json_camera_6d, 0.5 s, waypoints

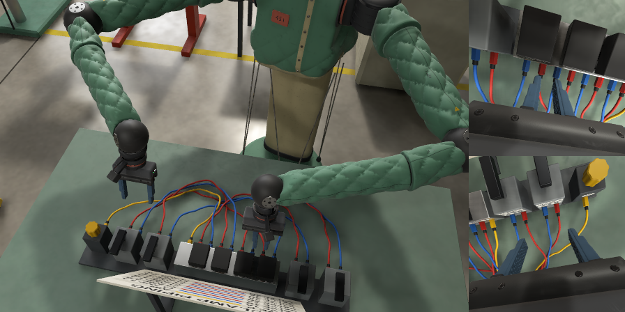R -281 118 1114, -7 82 58, -98 -17 12, 70. L 76 253 1101, -5 79 61, -98 -15 12, 21. Base. Camera 1991, 0 -61 -79
{"right": {"position": [-0.281, 0.118, 1.114], "rotation": [-0.194, 0.555, -0.809, -0.979, -0.165, 0.121], "gripper": 0.070}, "left": {"position": [0.076, 0.253, 1.101], "rotation": [-0.189, 0.597, -0.780, -0.981, -0.153, 0.120], "gripper": 0.021}, "base": [0.000, 0.000, 0.000]}

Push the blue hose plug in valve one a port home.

{"right": {"position": [-0.274, 0.056, 1.117], "rotation": [-0.194, 0.524, -0.830, -0.979, -0.163, 0.126], "gripper": 0.070}, "left": {"position": [0.116, 0.294, 1.120], "rotation": [-0.188, 0.596, -0.781, -0.981, -0.151, 0.121], "gripper": 0.021}, "base": [0.000, 0.000, 0.000]}
